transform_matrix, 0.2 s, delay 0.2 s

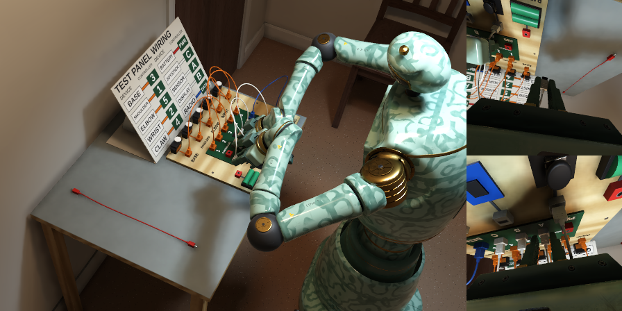R 565 -2 46, 61 0 -79, 0 100 0, 23. L 501 176 175, 58 1 -82, -1 100 1, 15. Base. Camera 175 1196 1433, 21 -62 -76, -91 -41 9
right matrix: -0.795 0.001 0.607 0.565 0.002 1.000 0.001 -0.002 -0.607 0.003 -0.795 0.046; gripper: 0.023
left matrix: -0.818 -0.005 0.576 0.501 0.002 1.000 0.012 0.176 -0.576 0.011 -0.818 0.175; gripper: 0.015
base: 0.000 0.000 0.000

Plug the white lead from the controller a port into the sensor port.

right matrix: -0.797 0.001 0.604 0.559 0.002 1.000 0.000 -0.002 -0.604 0.001 -0.797 0.055
left matrix: -0.817 -0.005 0.576 0.501 0.002 1.000 0.011 0.176 -0.576 0.010 -0.817 0.175; gripper: 0.000
